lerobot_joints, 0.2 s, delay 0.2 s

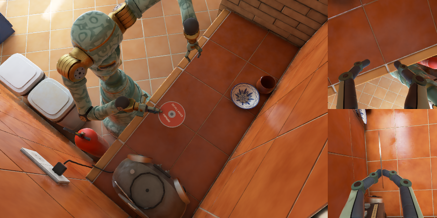R joints 14 23 -19 134 11 -45 18, 431 -75 148, 91 40 -3, 4 -1 100, 0, tips 0 -4 96, 0 3 96. L joints 132 68 -121 116 -82 69 -70, 398 232 154, 31 -15 -94, -42 -91 1, 37, tips 0 24 97, 0 -24 97. Torso joints 394. Camera 648 -319 1093, -21 26 -94, 80 60 -1
{"right_j1.pos": 13.6, "right_j2.pos": 22.8, "right_j3.pos": -18.9, "right_j4.pos": 133.9, "right_j5.pos": 10.5, "right_j6.pos": -44.9, "right_j7.pos": 18.5, "right_grip.pos": 0, "right_thumb_x.pos": 0.0, "right_thumb_y.pos": -4.3, "right_thumb_z.pos": 96.1, "right_index_x.pos": 0.0, "right_index_y.pos": 3.3, "right_index_z.pos": 95.7, "left_j1.pos": 132.1, "left_j2.pos": 67.8, "left_j3.pos": -121.4, "left_j4.pos": 115.6, "left_j5.pos": -82.4, "left_j6.pos": 69.4, "left_j7.pos": -69.8, "left_grip.pos": 45, "left_thumb_x.pos": 0.0, "left_thumb_y.pos": 23.7, "left_thumb_z.pos": 96.6, "left_index_x.pos": 0.0, "left_index_y.pos": -24.3, "left_index_z.pos": 96.8, "t1.pos": 394.2}

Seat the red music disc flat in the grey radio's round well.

{"right_j1.pos": 27.2, "right_j2.pos": 14.0, "right_j3.pos": -15.4, "right_j4.pos": 131.2, "right_j5.pos": -1.5, "right_j6.pos": -64.6, "right_j7.pos": 21.0, "right_grip.pos": 0, "right_thumb_x.pos": 0.0, "right_thumb_y.pos": 9.3, "right_thumb_z.pos": 87.8, "right_index_x.pos": 0.0, "right_index_y.pos": -13.7, "right_index_z.pos": 85.2, "left_j1.pos": 132.4, "left_j2.pos": 68.8, "left_j3.pos": -120.9, "left_j4.pos": 114.2, "left_j5.pos": -81.8, "left_j6.pos": 70.6, "left_j7.pos": -72.2, "left_grip.pos": 45, "left_thumb_x.pos": 0.0, "left_thumb_y.pos": 24.2, "left_thumb_z.pos": 96.6, "left_index_x.pos": 0.0, "left_index_y.pos": -24.9, "left_index_z.pos": 96.8, "t1.pos": 394.2}
